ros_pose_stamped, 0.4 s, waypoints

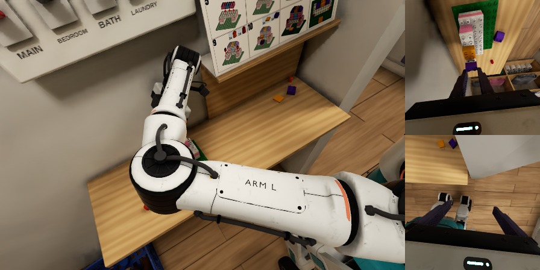R 299 -197 282, 0 0 -100, 0 -100 0, 128. L 475 520 146, -8 58 -81, -99 -14 0, 31. Base. Camera 81 463 652, 56 -13 -82, -39 -91 -13
right_pose: {position: {x: 0.2990, y: -0.1973, z: 0.2816}, orientation: {x: 1.000, y: -0.001, z: 0.001, w: 0.002}}
right_gripper: {position: 0.1280}
left_pose: {position: {x: 0.4753, y: 0.5196, z: 0.1459}, orientation: {x: -0.719, y: 0.623, z: 0.231, w: 0.202}}
left_gripper: {position: 0.0305}
base: {forward: 0.0000, left: 0.0000, turn_left: 0.000}

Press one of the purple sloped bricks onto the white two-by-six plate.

left_pose: {position: {x: 0.4741, y: 0.5177, z: 0.1242}, orientation: {x: -0.719, y: 0.624, z: 0.231, w: 0.202}}
left_gripper: {position: 0.0205}
base: {forward: 0.0000, left: 0.0001, turn_left: 0.000}
